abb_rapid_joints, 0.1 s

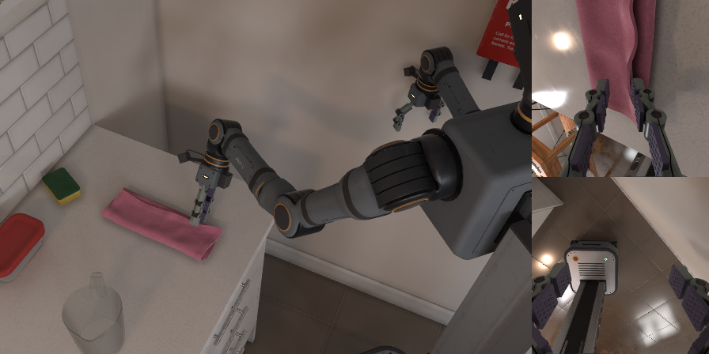R joints 22 0 83 0 -105 0, 532 -216 1015, 0 0 -100, 0 -100 0, 106. L joints 25 16 60 -14 -103 30, 454 450 962, -36 42 -84, 55 -63 -55, 26. Torso joints 931. Camera -420 700 2177, 59 -29 -76, -37 -93 7
T_ROB_R: MoveAbsJ [22.1,-0.1,83.0,-0.1,-105.1,0.0], vmax, fine, tool0;
T_ROB_R: g_MoveTo 105.9;
T_ROB_L: MoveAbsJ [24.8,16.4,60.0,-13.6,-103.2,30.4], vmax, fine, tool0;
T_ROB_L: g_MoveTo 25.8;
Set_torso [931.4];

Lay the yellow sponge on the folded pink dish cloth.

T_ROB_R: MoveAbsJ [21.0,-0.1,84.6,-0.2,-105.6,0.0], vmax, fine, tool0;
T_ROB_L: MoveAbsJ [20.2,21.6,71.1,-1.3,-103.7,30.6], vmax, fine, tool0;
T_ROB_L: g_MoveTo 36.9;
